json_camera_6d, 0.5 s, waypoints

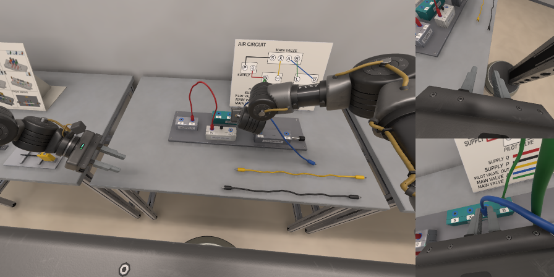R 148 -108 750, 7 -26 96, 100 7 -5, 13. L -280 76 562, 77 42 48, -7 81 -58, 34. Base. Head 5 54. Camera 655, 0 -58 -81
{"right": {"position": [0.148, -0.108, 0.750], "rotation": [0.052, -0.964, -0.260, 0.996, 0.068, -0.052], "gripper": 0.013}, "left": {"position": [-0.280, 0.076, 0.562], "rotation": [0.635, -0.413, -0.653, -0.073, 0.809, -0.583], "gripper": 0.034}, "base": [0.000, 0.000, 0.000], "head": [0.081, 0.949]}

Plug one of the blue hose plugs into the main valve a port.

{"right": {"position": [0.150, -0.123, 0.787], "rotation": [0.058, -0.965, -0.255, 0.997, 0.071, -0.042], "gripper": 0.000}, "left": {"position": [-0.280, 0.076, 0.562], "rotation": [0.635, -0.414, -0.653, -0.073, 0.808, -0.584], "gripper": 0.034}, "base": [0.000, 0.000, 0.000], "head": [0.080, 0.949]}
